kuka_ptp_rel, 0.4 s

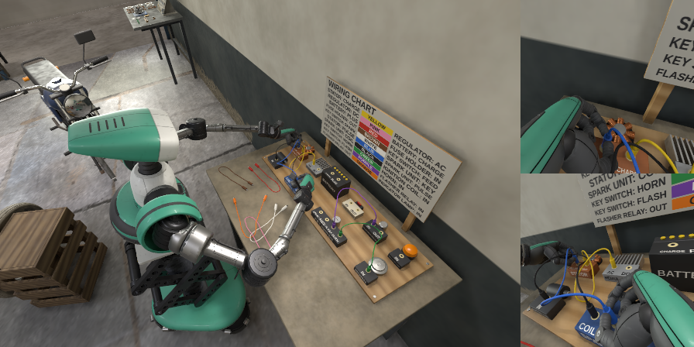R joints 69 47 -72 86 111 -26 19, 610 -55 58, -10 82 -57, 99 16 6, 0, tips 19 35 106, 19 56 108, 7 45 63, -10 43 56, -22 42 50. L joints 77 35 -73 70 43 -37 93, 755 138 60, 36 -60 -71, -87 -50 -2, 2, tips 17 -34 107, 18 -57 109, 7 -45 63, -10 -42 56, -22 -42 51. Torso joints 205. Base. Camera 153 -768 984, 26 65 -72, 89 -45 -8

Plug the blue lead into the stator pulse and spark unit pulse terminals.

R: PTP_REL {A1 1.55, A2 0.41, A3 -1.53, A4 0.62, A5 -2.20, A6 0.09, A7 2.20}
L: PTP_REL {A1 0.02, A2 0.05, A3 0.01, A4 0.10, A5 -0.01, A6 -0.04, A7 0.03}
L: GRIP(0.0)
